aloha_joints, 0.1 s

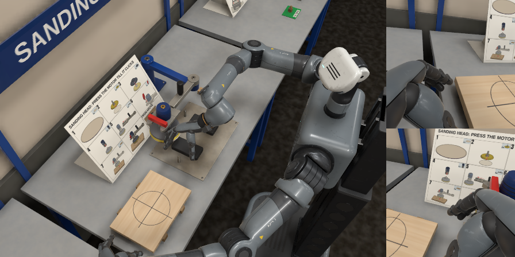R joints 82 27 -61 98 -132 77 -74, 504 194 1017, 5 52 -85, 99 -15 -3, 91, tips 17 -8 123, 28 97 126, 6 102 124, -18 102 121. L joints 29 60 16 50 91 -93 -12, 545 554 929, -10 -70 -71, -99 6 8, 93, tips 17 8 123, 29 -102 125, 6 -102 125, -18 -102 121. Torso joints 605. Base. Camera 193 858 2119, 22 -56 -80, -93 -37 1
[0.506, 1.039, 0.283, 0.868, 1.594, -1.628, -0.215, 0.97, 0.017, 0.008, 0.123, 0.029, -0.102, 0.125, 0.006, -0.102, 0.125, -0.018, -0.102, 0.121, 1.426, 0.469, -1.060, 1.709, -2.305, 1.336, -1.289, 0.95, 0.017, -0.008, 0.123, 0.028, 0.097, 0.126, 0.006, 0.102, 0.124, -0.018, 0.102, 0.121, 0.605, 0.000, 0.000, 0.000]

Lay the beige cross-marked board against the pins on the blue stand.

[0.507, 1.040, 0.283, 0.870, 1.594, -1.629, -0.213, 0.97, 0.017, 0.008, 0.123, 0.029, -0.102, 0.125, 0.006, -0.102, 0.125, -0.018, -0.102, 0.121, 1.296, 0.456, -1.106, 1.757, -2.474, 1.218, -1.131, 0.95, 0.017, -0.008, 0.124, 0.028, 0.101, 0.124, 0.006, 0.101, 0.124, -0.017, 0.101, 0.121, 0.604, 0.000, 0.000, 0.000]
